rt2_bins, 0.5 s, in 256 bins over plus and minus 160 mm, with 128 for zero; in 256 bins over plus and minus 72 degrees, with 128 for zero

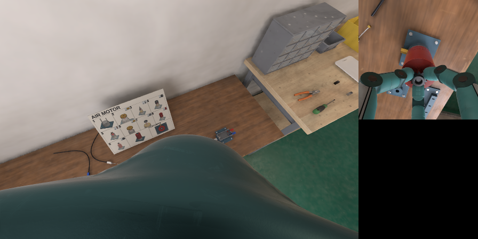R 76 348 124, 0 0 -100, -93 -36 0, 16, tips 0 -16 152, 15 9 151, -13 7 151. Base. Camera 91 9 956, 44 6 -90, 14 -99 0

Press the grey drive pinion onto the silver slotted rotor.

0 128 128 128 128 128 128 254 128 128 128 128 128 128 128 128 128 128 128 128
